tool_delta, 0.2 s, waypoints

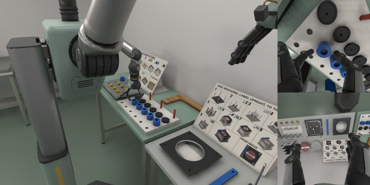R 313 123 399, 0 100 0, -50 0 87, 126, tips 0 -75 145, 23 74 147, 0 74 147, -23 74 147. L -27 577 1056, 0 100 0, 97 0 -26, 55, tips 0 37 145, 23 -100 131, 0 -36 146, -23 -103 129. Base. Camera 622, 0 45 89, 100 -1 0

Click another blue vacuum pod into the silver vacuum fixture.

R500500500500500500500 L500500509500500500497t500498500i500498498m500502500r500500500 B500500500
